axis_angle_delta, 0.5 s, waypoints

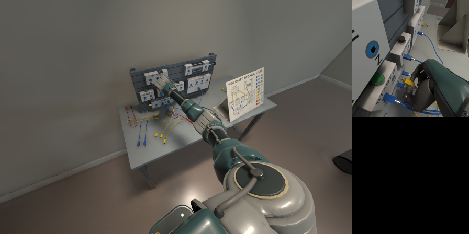R 715 -376 919, 49 9 -87, -14 -97 -19, 2, tips 18 35 106, 18 58 108, 6 45 62, -10 43 56, -22 42 50. Base. Head -33 48. Camera 120 -47 1451, 56 -36 -74, -55 -84 0

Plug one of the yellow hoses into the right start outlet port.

position: 0.2 0.0 0.1; rotation: -0.60 0.39 0.70 0.6; gripper: 0.0; thumb: 0.0 0.5 -0.2; index: 0.1 -0.5 -0.3; middle: 0.0 -0.1 0.1; ring: 0.0 0.0 0.0; little: 0.0 0.0 0.0
base: 0.0 0.0 0.0
head: 0.3 0.0
